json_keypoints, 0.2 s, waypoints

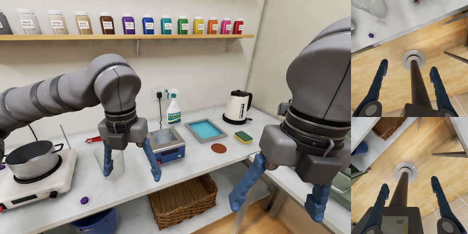R 327 -94 313, 0 0 -100, 17 -98 0, 124. L 356 226 264, 1 0 -100, 18 -98 0, 124. Camera 107 27 594, 84 26 -48, 30 -95 0
{"right": {"points": [326.9, -94.3, 433.3, 314.3, -23.1, 313.5, 339.3, -164.9, 313.1]}, "left": {"points": [354.9, 226.6, 383.8, 368.5, 155.5, 264.0, 343.2, 297.3, 263.7]}}

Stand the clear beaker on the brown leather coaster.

{"right": {"points": [327.0, -94.2, 433.3, 314.3, -23.1, 313.4, 339.4, -164.9, 313.1]}, "left": {"points": [389.4, 235.9, 377.3, 410.4, 164.1, 259.0, 390.2, 306.6, 256.6]}}
